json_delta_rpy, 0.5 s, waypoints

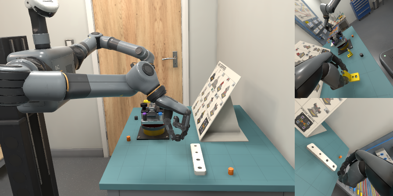R 602 -307 130, 0 -18 -98, 100 -1 1, 3, tips 17 33 123, 25 59 125, 6 45 64, -14 43 56. L 467 285 101, 1 -1 -100, -27 96 -1, 2, tips 16 -34 123, 25 -61 124, 6 -44 65, -13 -41 58. Base. Camera 584 -1019 467, -10 95 -28, 99 8 -6

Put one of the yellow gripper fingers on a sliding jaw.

{"right": {"position": {"x": 0.1, "y": -0.1, "z": 0.0}, "grip": 0.00, "thumb": {"thumb_x": 5.8, "thumb_y": 20.2, "thumb_z": -7.1}, "index": {"index_x": -2.0, "index_y": -19.6, "index_z": -8.3}, "middle": {"middle_x": 0.0, "middle_y": 0.0, "middle_z": -0.1}, "ring": {"ring_x": 0.1, "ring_y": 0.0, "ring_z": -0.1}}, "left": {"position": {"x": 13.7, "y": -67.0, "z": 57.4}, "rotation": {"roll": 0.3, "pitch": -0.1, "yaw": 21.4}, "grip": 0.00, "thumb": {"thumb_x": 4.5, "thumb_y": -16.4, "thumb_z": -5.2}, "index": {"index_x": -2.0, "index_y": 16.5, "index_z": -6.8}, "middle": {"middle_x": 0.0, "middle_y": -0.7, "middle_z": -1.2}, "ring": {"ring_x": 0.0, "ring_y": -1.4, "ring_z": -1.4}}}
